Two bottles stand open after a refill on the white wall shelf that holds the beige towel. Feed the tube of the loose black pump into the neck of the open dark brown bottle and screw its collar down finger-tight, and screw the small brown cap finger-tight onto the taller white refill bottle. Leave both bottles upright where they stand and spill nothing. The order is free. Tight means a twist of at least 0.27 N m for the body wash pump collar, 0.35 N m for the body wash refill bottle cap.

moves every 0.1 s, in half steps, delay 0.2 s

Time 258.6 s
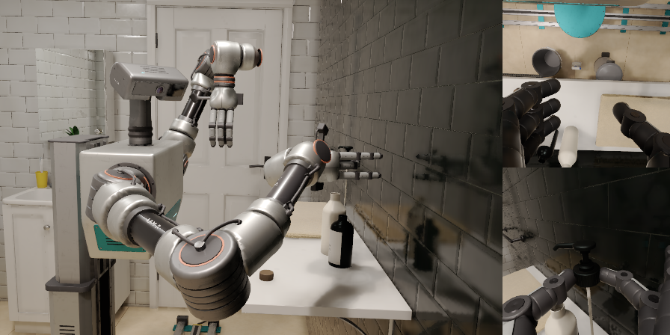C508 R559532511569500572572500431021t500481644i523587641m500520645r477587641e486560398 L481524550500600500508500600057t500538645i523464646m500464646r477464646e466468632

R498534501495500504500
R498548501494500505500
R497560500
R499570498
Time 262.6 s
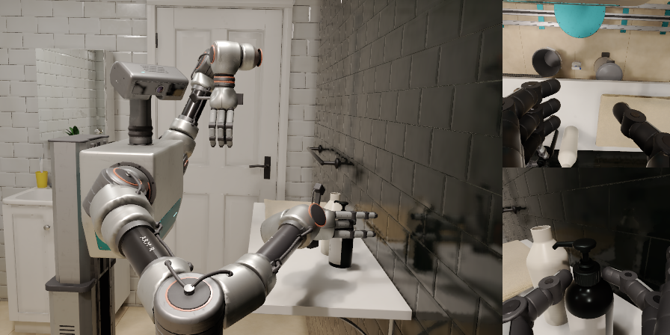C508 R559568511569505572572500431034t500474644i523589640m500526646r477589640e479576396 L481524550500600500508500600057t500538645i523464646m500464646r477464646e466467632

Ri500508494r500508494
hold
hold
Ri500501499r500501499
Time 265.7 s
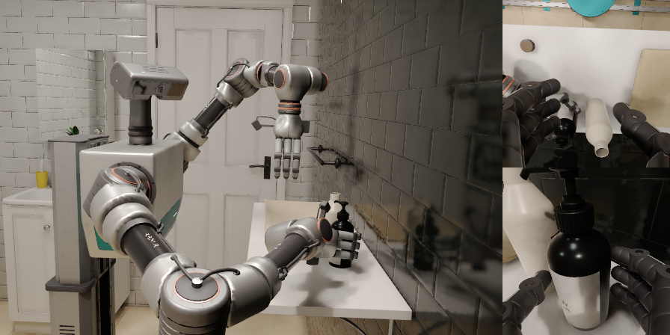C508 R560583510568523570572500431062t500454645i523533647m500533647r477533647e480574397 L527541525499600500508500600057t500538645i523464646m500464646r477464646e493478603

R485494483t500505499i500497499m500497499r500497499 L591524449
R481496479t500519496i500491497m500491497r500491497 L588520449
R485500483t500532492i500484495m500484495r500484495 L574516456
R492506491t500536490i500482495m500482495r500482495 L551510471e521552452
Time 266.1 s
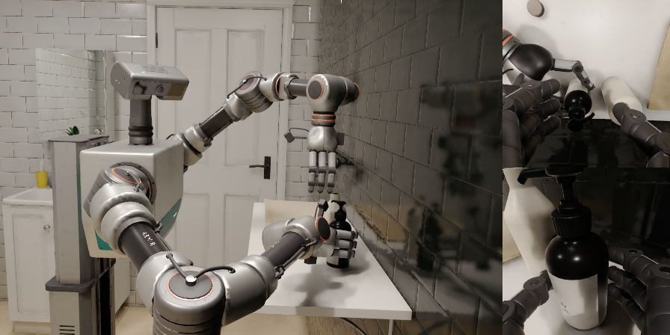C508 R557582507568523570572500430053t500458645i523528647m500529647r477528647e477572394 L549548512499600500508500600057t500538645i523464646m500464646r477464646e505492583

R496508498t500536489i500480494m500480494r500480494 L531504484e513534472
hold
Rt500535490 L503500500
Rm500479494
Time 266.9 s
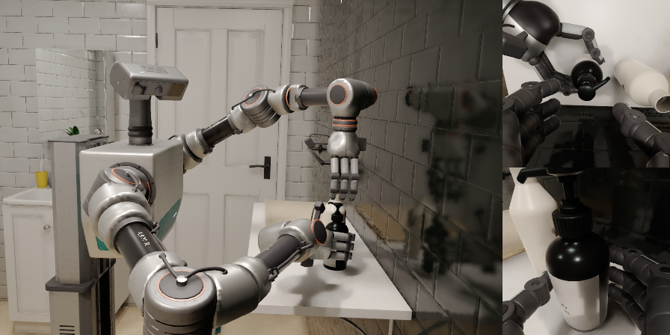C508 R556582506568523570572500431051t500460644i523528646m500529647r477528647e476572393 L557549508500600500508500600057t500538645i523464646m500464646r477464646e508500575

L496526501
L497542500
L498552501
L500552500
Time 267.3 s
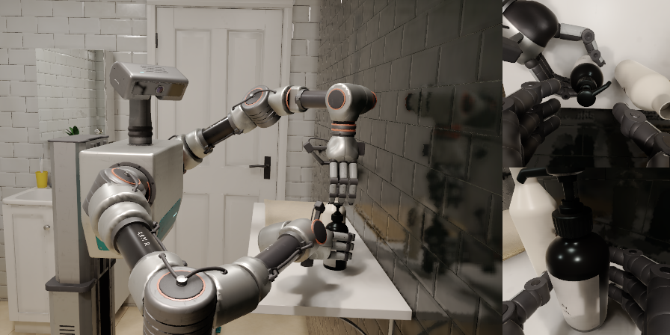C508 R556582506568523570572500431051t500460644i523528646m500529647r477528647e476572393 L556553508500600500508500600057t500538645i523464646m500464646r477464646e509500576

L500544500t500497500i500503500m500503500r500503500
L500530500t500492500i500508500m500508500r500508500
L500516500t500488500i500512500m500512500r500512500
L500508500t500488500i500512500m500512500r500512500
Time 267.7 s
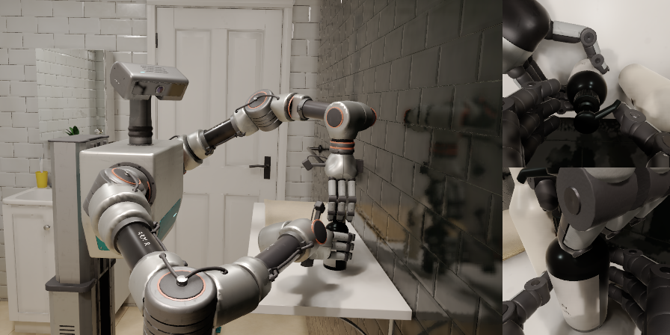C508 R556582506568523570572500431051t500460644i523528646m500529647r477528647e476572393 L556563508500600500508500600055t500537645i523465647m500465647r477465647e511503578

Lt500488500i500512500m500512500r500512500
Lt500488500i500511500m500511500r500511500
L502500499500502500500t500495499i500502500m500502500r500502500
L501500502500506500500t500487495i500505498m500507498r500505498
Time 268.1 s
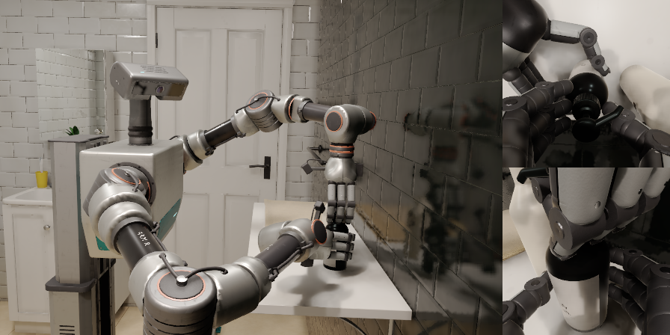C508 R556582506568523570572500431051t500460644i523528646m500529647r477528647e476572393 L556565508500600500508500600029t500525645i523479647m500478647r477479647e512503579

L500500500500514500500t500476488i500510495m500513494r500510495
L502500499500544500500t500471485i500514494m500518493r500514494
L502500499500576500500t500474486m500520492
L502498499500596500500t500475488i500508498m500526491r500508498
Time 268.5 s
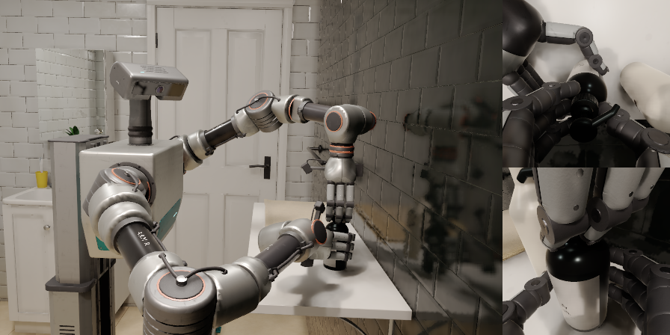C508 R556582506568523570572500431051t500460644i523528646m500529646r477528647e476572393 L556565508500600500518500598024t500518643i523487644m500477647r477487644e512504579

L499498498500604500500t500478489m500528490
L499498498500608500500i500503500m500530490r500503500
L499498498500610500500t500480491
L499498498502610499500t500485494i500498501m500528491r500498501
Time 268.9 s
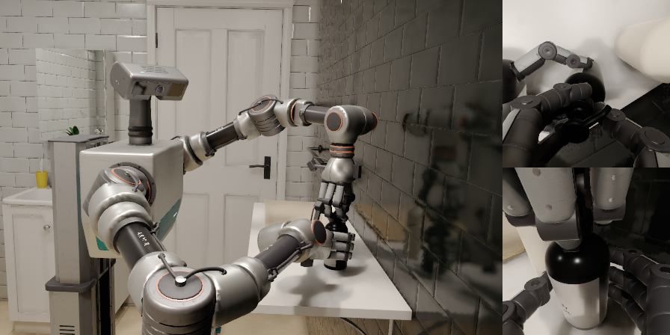C508 R556582506568522570572500431051t500460644i523527646m500529646r477528647e475572393 L557565508500600499578500562023t500514642i523497641m500474647r477497641e514507580

L500498500502608499500t500486495i500497502m500526492r500497502e502506499
L498498501500608500500t500488495i500496502m500524492r500496502
L498498501500610500500t500488495i500496502m500522493r500496502
L500500500502610499500t500489496i500496502m500520494r500496502
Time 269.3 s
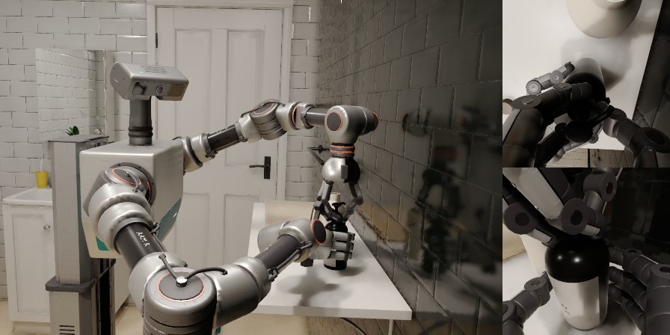C508 R556582506568522570572499431051t500459644i523527646m500528646r477528647e476573393 L557565508500600500599500485023t500517644i523496642m500476648r477496642e515510581

R502504499501500502500 L500498500502608499500t500490496m500519494
L498498501500608500500t500488496
R500504497 L498498501500608500500i500499500m500518494r500499500
L501498502500608500500
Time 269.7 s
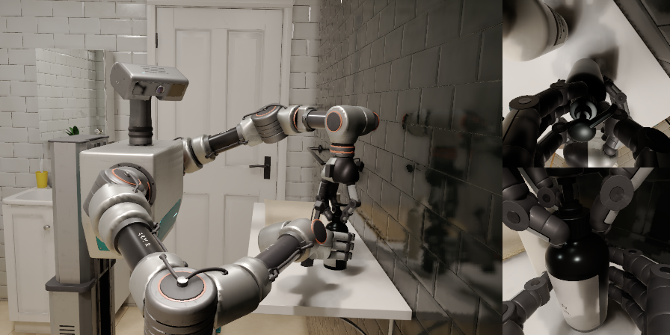C508 R556582507568522570572499431051t500459644i523527646m500528646r477528646e476573393 L556565508500600500556500417024t500519645i523492644m500477647r477492644e517513581

L500498500500608500500e501504504
L500498500499608498500
L501498502499608498500t500488495i500499500m500516495r500499500
L501498502500608500500
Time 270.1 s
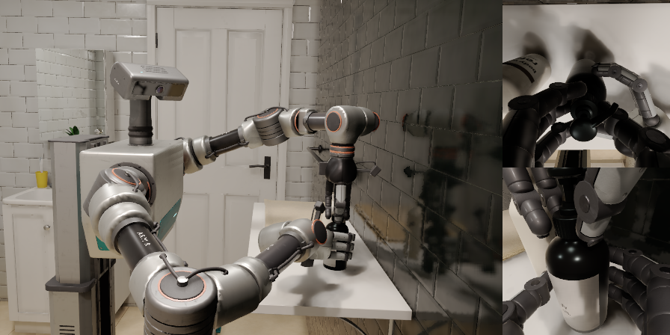C508 R556582506568523570572500431051t500460644i523528647m500528646r477528646e476572393 L556565508500600500467500405024t500519645i523491644m500478647r477491644e518515581

L501498502500608500500
L500498500500608500500t500487495
L502498499500608500500t500486494i500501500m500517494r500501500
L502498499500608500500t500484494i500502500m500518494r500502500
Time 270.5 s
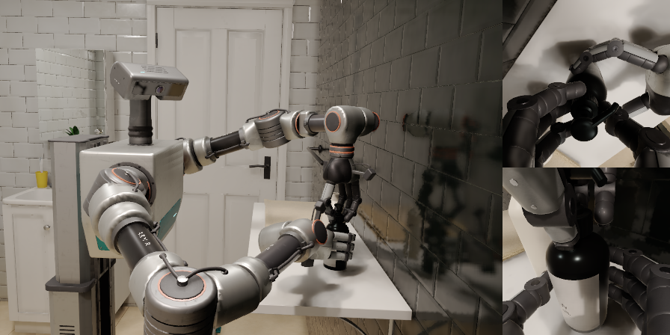C508 R557582506568523570572500431051t500460644i523528647m500528646r477528646e476572393 L556565508500600500409500460024t500520645i523490644m500478647r477490644e519517582

L502496499500604500500
L501498502500586500500
L500498500500564500500e499496498
L502496499500536500500t500486495m500517494
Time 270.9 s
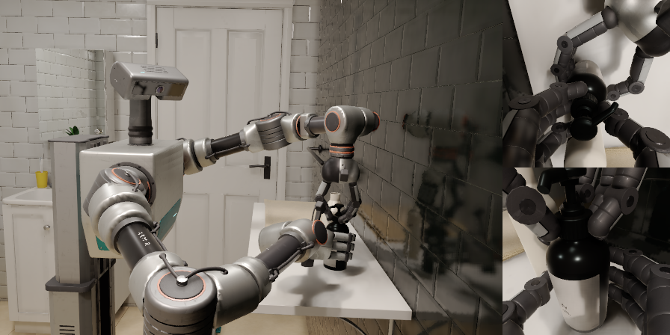C508 R557582506568523570572500431051t500460644i523528647m500529646r477528646e476572393 L556565508500600500404500527024t500519645i523492644m500478647r477492644e520519582

Lt500487495i500499500r500499500
Lt500488495
Lt500488496m500516495
L502498499500500500500t500491497m500512496
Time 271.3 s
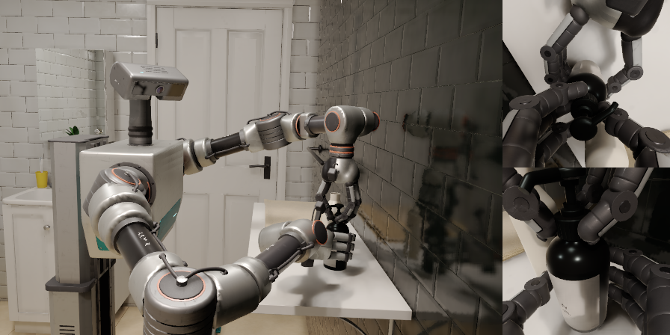C508 R557582506568522570572500431051t500460644i523528647m500529646r477528646e476572393 L556565508500600500412500548024t500519645i523492644m500478647r477492644e520519582

L502498499500502500500t500497499m500504499
L502498499500504500500t500501500m500499500
L500498500500506500500i500499500m500498500r500499500
L500498500500506500500t500501500i500498500m500498500r500498500
Lt500501499i500497500m500497500r500497500
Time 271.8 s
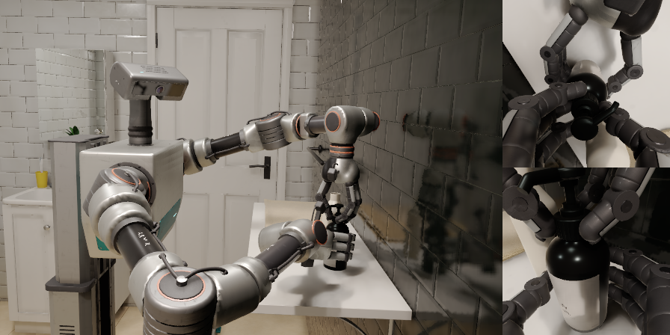C508 R556582506568522570572500431051t500460644i523528647m500529646r477528646e476572393 L556565508500600500413500550026t500521645i523491644m500478648r477491644e520519582

L502500499500492500500t500505499i500491501m500495500r500491501
L502500499500466500500t500511499i500483502m500491499r500483502
L502500499500436500500t500518499i500478502m500487499r500478502
L500502500500412500500t500519500i500477502m500484499r500477502
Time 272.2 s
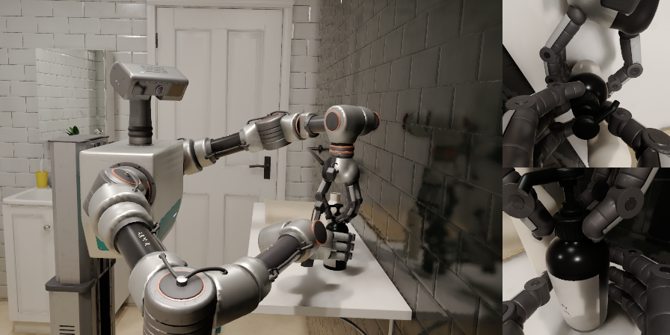C508 R556582506568522570572500431051t500460644i523528647m500528646r477528646e476572393 L556565508500600500413500550032t500524645i523488644m500475648r477488644e520519582

L500502500500400500500t500512500i500483501m500489500r500483501
L502500499500396500500m500495500
L500500497500394500500i500495500r500495500
L500502497500394500500
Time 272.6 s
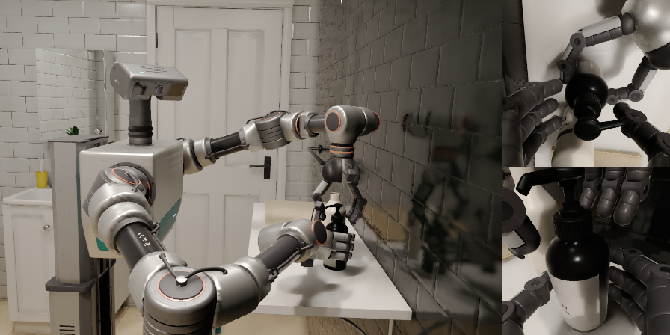C508 R556582506568522570572500431051t500460644i523528647m500528646r477528646e476572393 L556565508500600500402500481065t500542645i523462647m500459647r477462647e519518581

L500502500500394500500
L503500500500394500500e494486500
L502500499500394500500t500497500i500503500m500503500r500503500
L500502497500394500500t500492500i500508500m500508500r500509500
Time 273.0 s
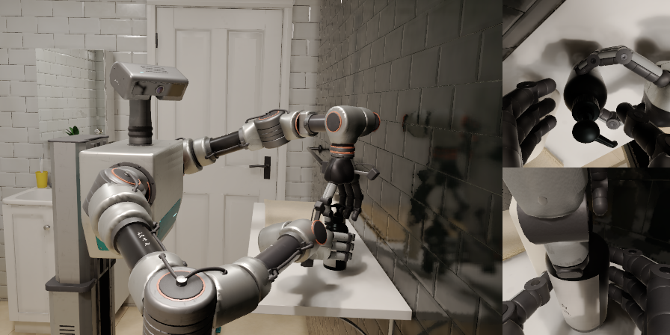C508 R556582506568522570572500431051t500460644i523528647m500528646r477528646e476572393 L556565508500600500438500422066t500542645i523460647m500459647r477460647e519517581

L500502500502398499500t500488500i500512500m500512500r500512500
L501500502500416500500t500488500i500512500m500512500r500512500
L500500500500440500500t500488500i500512500m500512500r500512500
L500500500500468500500t500488500i500512500m500513500r500512500
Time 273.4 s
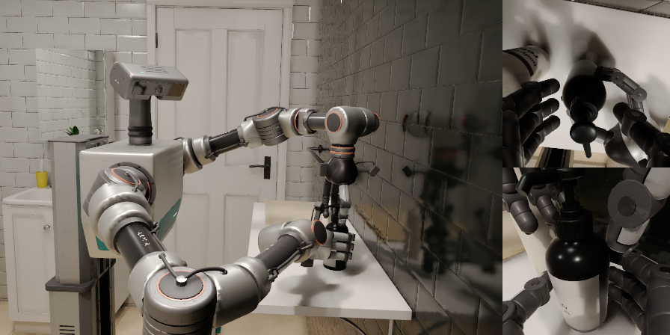C508 R556582506568522570572500431051t500460644i523528647m500528646r477528646e476572393 L556566508500600500520500402051t500535645i523467647m500467647r477468647e518514581

L502500499500490500500t500488500i500513500m500513500r500513500
Lt500491500i500507500m500508500r500504500
L500502500500504500500t500494498i500501499m500504498r500501499
L500502500500518500500t500486493i500504497m500509496r500505497
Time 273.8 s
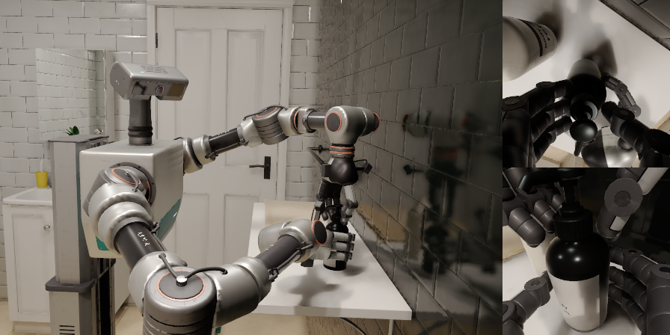C508 R556582506568522570572500431051t500460644i523528647m500529646r477528646e476572393 L557565508500600500540500408030t500524645i523479647m500477648r477480647e517514581

L502502499500538500500t500475486i500510494m500516493r500512494
L500500500500566500500t500474486i500512495m500518493r500513495
L498498501500590500500t500474487i500513496m500524492r500513496
L498498501500600500500i500508498m500526491r500507498
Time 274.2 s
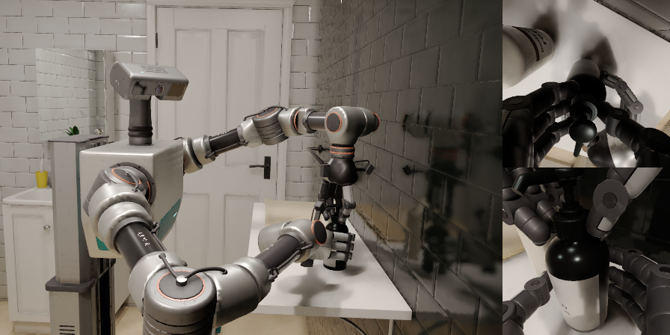C508 R556582506568522570572500431051t500459644i523527647m500528646r477528646e476572393 L557566508500600500527500404024t500518643i523485644m500477647r477486644e518514581

L498498501500604500500m500527491r500505499
L498498501498604501500i500503500m500529490e501502507
L500498503498604501500t500477489m500530490r500502500
L501498504498604501500r500502500
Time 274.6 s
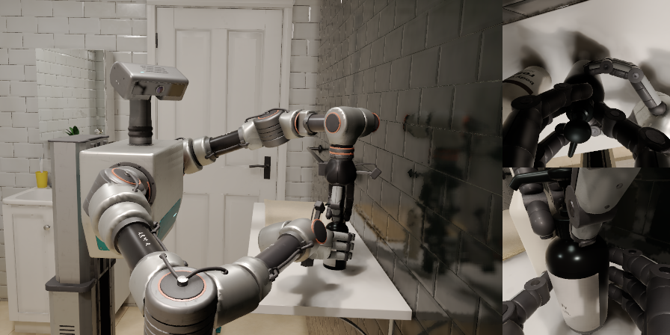C508 R556582507568523570572499431051t500459644i523528647m500528646r477528646e476572393 L556566507500600501456501410023t500514642i523497640m500474647r477497641e518516581

L501498504498604501500
L503500503499604498500t500476488i500502500m500531489r500502500
L501500502500604500500
L503500503500602500500
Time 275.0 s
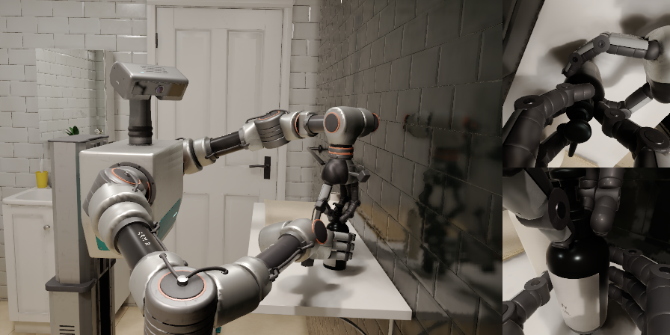C508 R557582506568523570572500431051t500460644i523528647m500528646r477528646e476572393 L556566508500600500405500468023t500515643i523499641m500474648r477499641e519518582

L504500502498594501500
Ri500479493r500480494 L504500502500566503500
L503500500501536502500
L503500500500516500500t500475487m500533488r500501499
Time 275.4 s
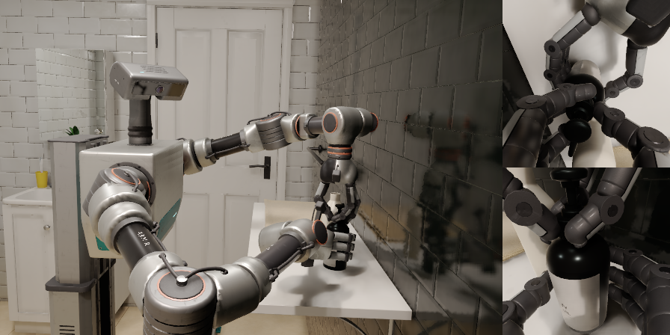C508 R557582506568523570572501430051t500460644i523528647m500529647r477528646e476572393 L555566509500600500412500547023t500515643i523501641m500474648r477500641e520520583

hold
hold
R498504501 L504500499500504500500t500481491m500524493
L504500499500508500500t500494498m500509498
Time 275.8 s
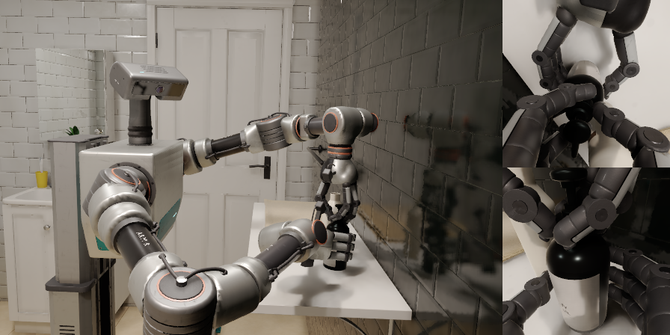C508 R557582506568523570572501430051t500460644i523528647m500529647r477528646e476573393 L555566509500600500417500556023t500514643i523501641m500474648r477501640e520520583

L504500499500508500500t500501500i500499500m500499500r500499500
L503500500500506500500t500501500i500498500m500499500r500498501
Lt500501499i500497500m500498500r500497501
L504500499500494500500t500501499i500497500m500497500r500496501
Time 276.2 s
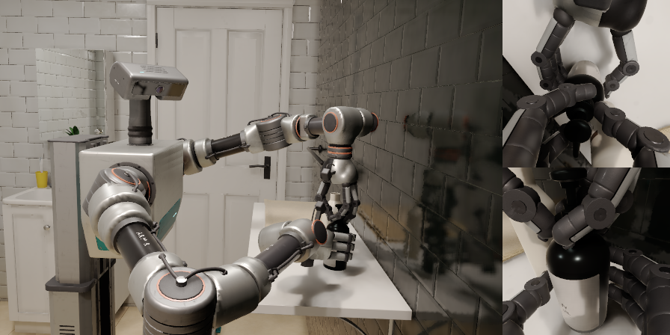C508 R557582506568523570572501430051t500460644i523528647m500529647r477528646e476573393 L555566508500600500420501560026t500517644i523500641m500473648r477501640e520520583

L504500499500466500500t500505500i500491502m500495500r500488503
L503500500500434500500t500513501i500478505m500492499r500473505
L503500500500412500500t500521500i500473505m500488498r500472505e496488498
L503500500500400500500t500524500i500471504m500485498r500473504
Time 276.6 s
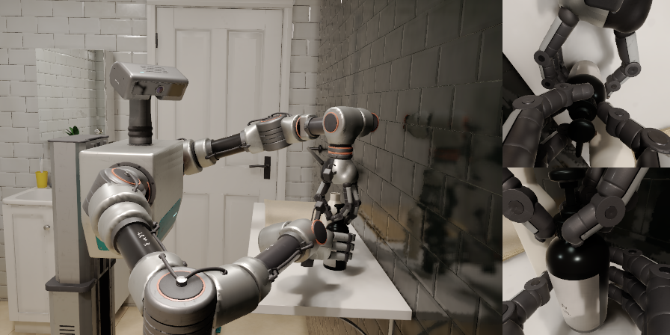C508 R556582506568523570572500430051t500460644i523528647m500528646r477528646e476572393 L556566508500600500414500551032t500520644i523497641m500471648r477497641e520520583

L502500499500394500500t500516500i500478502r500479502
L502500499500392500500t500508501i500486501m500495500
L502500499500394500500m500501500
L502500499500394500500i500497500m500503500
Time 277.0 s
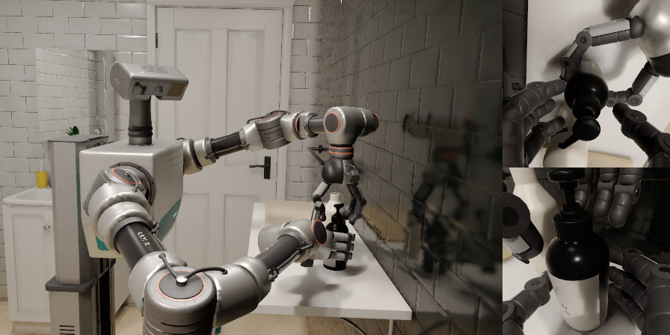C508 R556582506568522570572500431051t500460644i523527647m500528646r477528646e476572393 L556566508500600500402500481067t500541644i523467647m500457647r477467646e519518582

L502500499500392500500i500498500m500503500
L502500499500392500500m500502500e493486498
L502502499500394500500
L501500502500394500500m500501500
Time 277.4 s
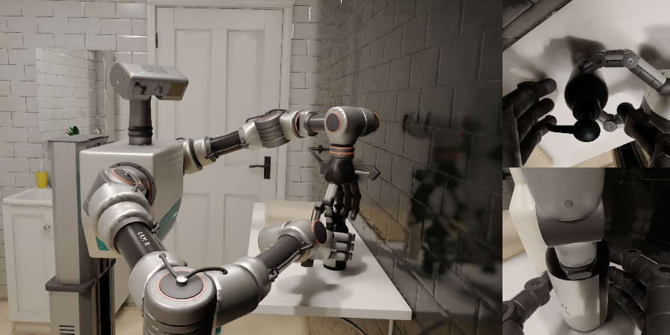C508 R556582506568522570572500431051t500460644i523527647m500528646r477528646e476572393 L556566508500600500447500415068t500543645i523460647m500457647r477460647e519517582

L503500500500394500500
L503500500500394500500
L503500500500392500500
L500500500500394500500t500497500i500503500m500503500r500503500
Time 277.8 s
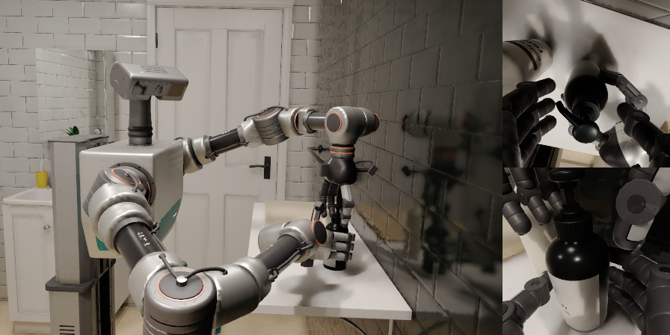C508 R556582506568522570572500431051t500460644i523527647m500528646r477528646e476572393 L557566508500600500525500403067t500543645i523459647m500458647r477459647e518514581

L500500500500396500500t500492500i500508500m500508500r500508500
L502500499500404500500t500488500i500512500m500512500r500512500e492484497
L502500499500432500500t500488500i500512500m500512500r500512500
L500500500500460500500t500488500i500512500m500512500r500512500
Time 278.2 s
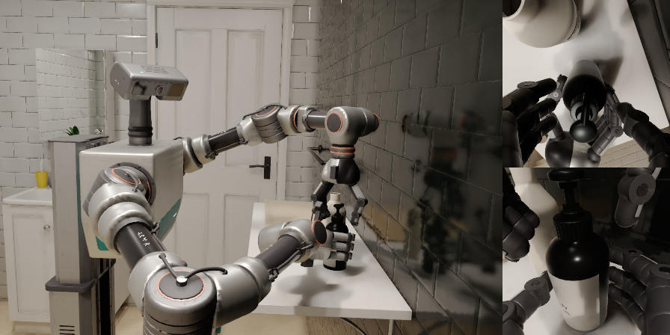C508 R556582506568522570572500431051t500460644i523527647m500528646r477528646e476572393 L557566508500600500588500452063t500541645i523461647m500461647r477462647e517512581

L500500500500482500500t500487500i500513500m500512500r500512500
Lt500487500i500513500m500512500r500512500
Lt500492499i500504500m500505500r500504500
L501502502500508500500t500495498i500501499m500502499r500501499
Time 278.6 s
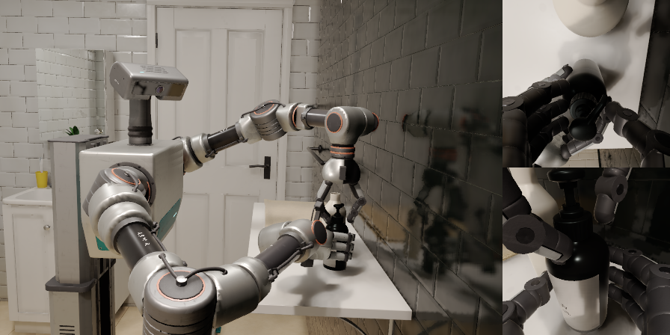C508 R556582506568522570572500431051t500460644i523527647m500528646r477528646e476572393 L557566508500600500599500486036t500528646i523476647m500475647r477476647e516510581

L503502500500530500500t500487493i500504497m500508496r500504497
L502502499500554500500t500476487i500511495m500515494r500511495
L500500497500572500500t500474486i500513495m500518494r500513495
L499498498500574500500t500474487i500513496m500522493r500513496
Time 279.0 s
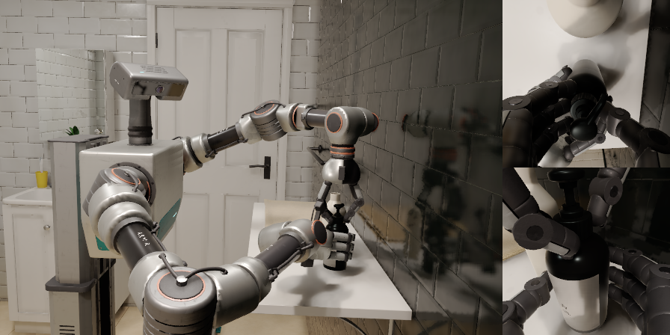C508 R556582506568522570572500431051t500460644i523527647m500528646r477528646e476572393 L557566508500600500597500476026t500520644i523482646m500477647r477481646e516511581

L497498500500554500500t500477489m500525492
L500498503500528500500t500477489m500527491
L501498502500512500500m500528491r500503500
L500500500i500502500m500529490
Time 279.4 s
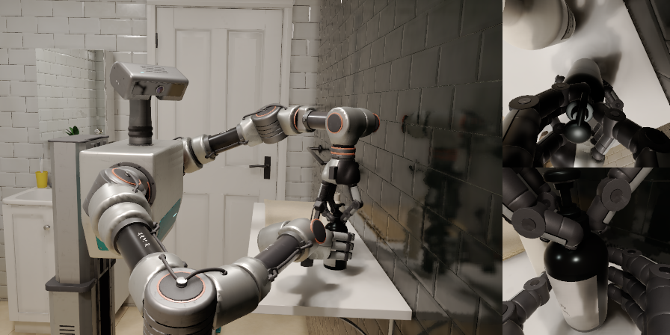C508 R556582506568522570572499430051t500459645i523526646m500528646r477527646e476573393 L557566508500600500575500434023t500514642i523496641m500474647r477495641e517513580

Lt500477488m500530490
Lt500477488m500531489r500502499
L498500501499504498500
L498500501499524498500
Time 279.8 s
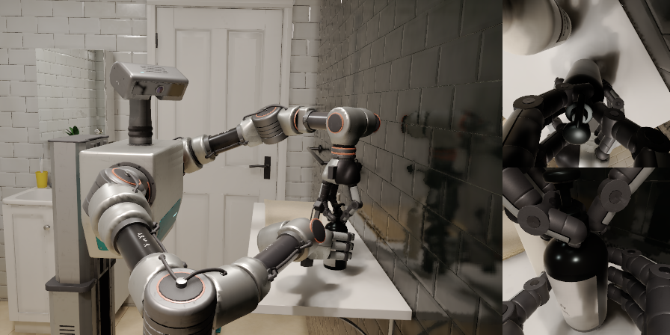C508 R556582506568522570572499430051t500458645i523526646m500527646r477527646e476573393 L557566508499600500572501430023t500514642i523499641m500474647r477498641e517513580

L498500501500542500500
L500500500500532500500
hold
Li500501500m500533488
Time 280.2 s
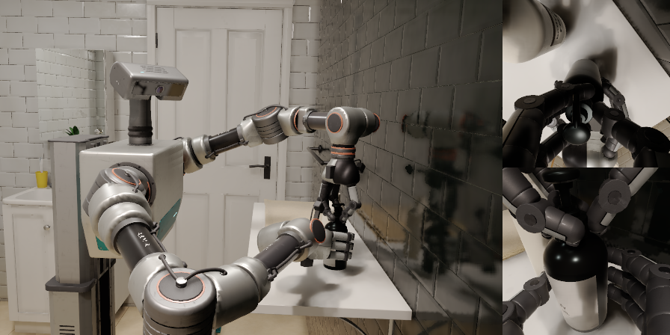C508 R556582506568522570572499430051t500458645i523526646m500527646r477527646e476573393 L557566508499600500558500418023t500514642i523499641m500474647r477500640e517514580

hold
L498500501502506499500
L498500501502524499500
L498500501500540500500
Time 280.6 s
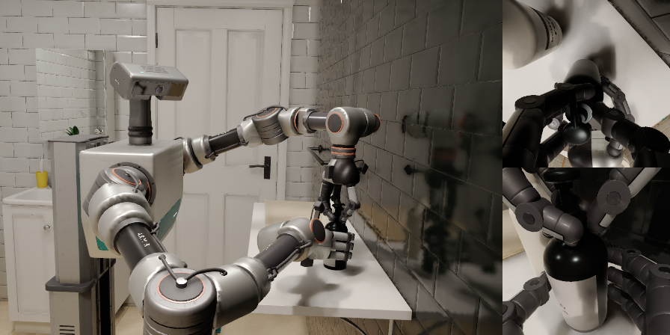C508 R556582506568522570572499430051t500458645i523526646m500527646r477527646e476573393 L557566508499600500556500417022t500514642i523499641m500474648r477500639e517514580

L500500503500532500500
hold
Ri500482494m500482495r500482495
hold
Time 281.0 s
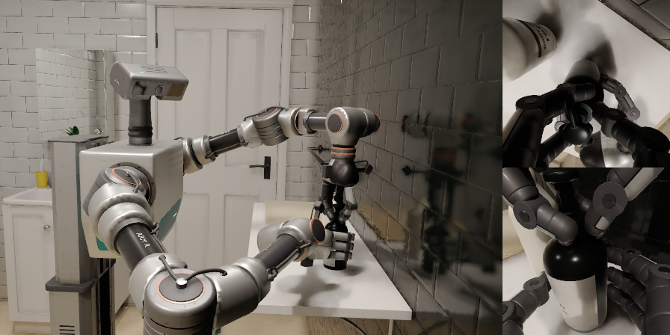C508 R556582506569522569571499430051t500458645i523526646m500527646r477527646e476573393 L557566508500600500539501408022t500514642i523500641m500474648r477502639e518514580

Lt500483492m500524492
L498500501499504498500t500494498m500509498r500499500
L498500501499506498500t500501500i500499500m500499500
L500500503500508500500t500501500i500498500m500499500r500498500
L500498503500508500500t500501499i500497500m500498500r500497501
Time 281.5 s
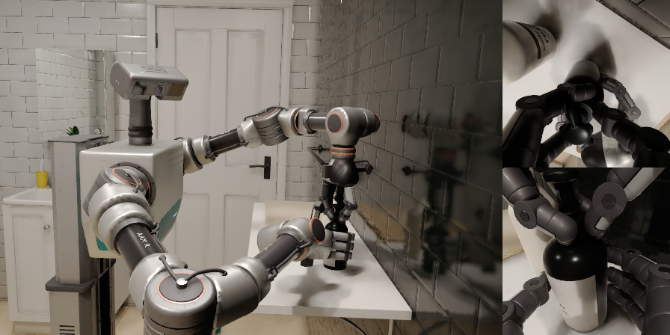C508 R556582506569522569571499430051t500458645i523526646m500527646r477527646e476573393 L557566507500600500538500407023t500514643i523500641m500474648r477502639e518514580

L501496502500506500500t500501500i500497501m500498500r500495502
L500490500t500505500i500491502m500495500r500487504
L500468500t500514501i500478504m500491499r500471507
L498444501t500524501i500473505m500487499r500459507
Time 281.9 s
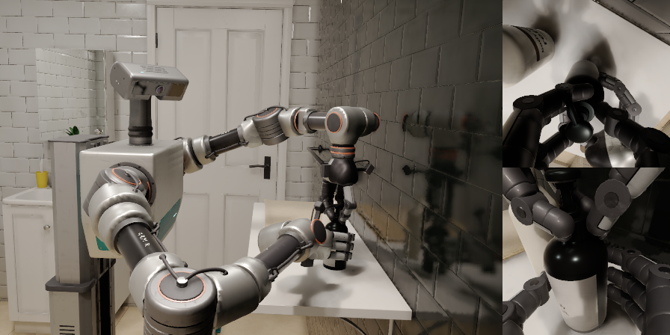C508 R556582506568522570572499430051t500458645i523526646m500527646r477527646e476573393 L557566508500600500533500406029t500518643i523498641m500472648r477502638e518514581

L490430501t500519501i500473504r500470505
L483426502t500503500i500489501m500503499r500493502
L464446508502508493500t500501500i500493500m500501499r500500501
L451472517505518485500t500504500i500493500m500496499r500497500e482448546
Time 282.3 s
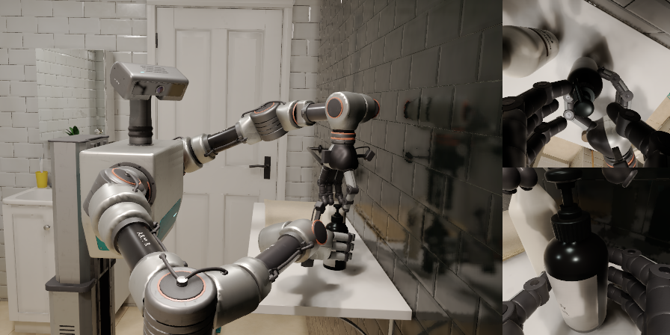C508 R556582506568522570572500431051t500458645i523526646m500527646r477527646e476572393 L556555508500600500533500406057t500535645i523472646m500461647r477467646e515510579

L444500530507528475500t500512500i500488500m500488500r500488500e480446565
L444522539508536466500t500517500i500484500m500483500r500483500
R500500500 L450530544504540462500t500519500i500482500m500482500r500481500
R501498502 L456534547501542462500m500488500
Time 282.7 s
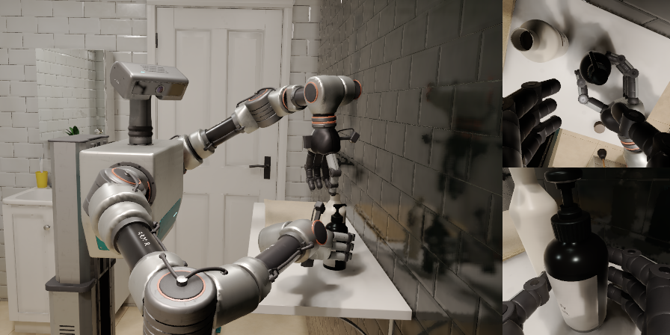C508 R556582506568522570572500431051t500458645i523526646m500527646r477527646e476572393 L547548512512599502521500402063t500539645i523462647m500458646r477463647e511499588

R508494509 L468540552500542460500t500509500i500492500m500495500
R513492515 L481542557497542460500m500501500
R517496520 L488546562493542461500
R516502521t500528494i500485496m500486497r500486497 L492548563490542464500
